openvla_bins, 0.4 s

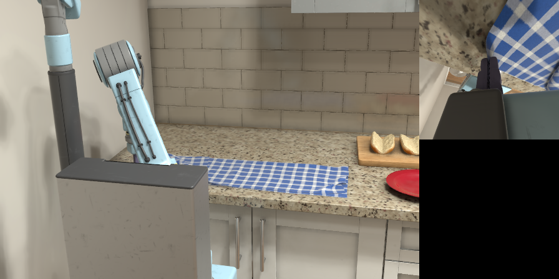R -220 88 1642, 4 95 31, 87 -19 46, 2. Base. Camera 1541, -3 -95 -32

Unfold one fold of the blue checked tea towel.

125 127 126 128 128 128 72 128 128 128
